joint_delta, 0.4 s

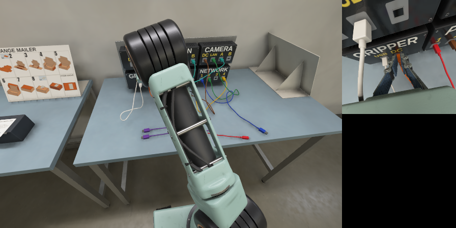R joints -30 39 -20 87 -2 15 21, 749 159 86, 67 0 -74, 0 -100 0, 12. Torso joints 270. Base. Head -8 45. Camera 0 124 558, 70 -10 -71, -14 -99 0

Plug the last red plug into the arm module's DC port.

R483456486534492507501511 B500500500 E500501
